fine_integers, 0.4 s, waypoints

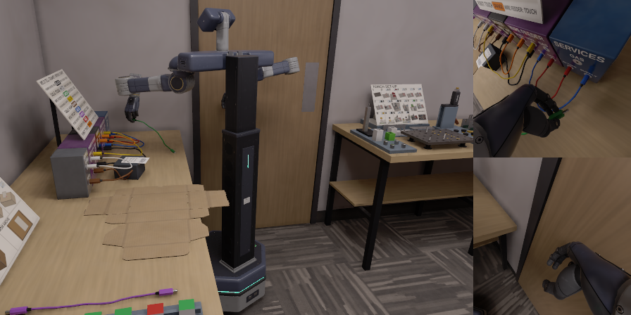R 379 -329 173, 2 21 -98, 100 -8 0, 29, tips 15 25 124, 24 69 125, 6 69 125, -10 40 66, -21 40 59. L 579 239 140, 28 -28 -92, 54 -75 39, 9, tips 14 -33 125, 23 -56 125, 6 -58 126, -10 -43 56, -22 -42 50. Base. Camera -1352 1158 667, 69 -63 -35, -67 -74 2
37938,-32899,17322,-21952,-20251,-2360,2915,1475,2484,12422,2379,6894,12498,615,6904,12492,-989,4027,6594,-2114,3952,5948,57921,23873,13955,26261,8631,2567,932,1397,-3279,12483,2325,-5649,12533,557,-5774,12559,-1028,-4271,5556,-2182,-4154,5048,0,0,0

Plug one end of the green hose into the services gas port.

37953,-32894,17321,-21950,-20244,-2347,2931,1487,2462,12424,2376,6853,12495,613,6864,12487,-991,4026,6603,-2087,3955,5953,55935,25440,12631,24871,11785,2965,0,1785,-5447,11706,2133,-4488,12078,526,-4821,12109,-1064,-4218,5609,-2103,-4070,5113,-18,1,0
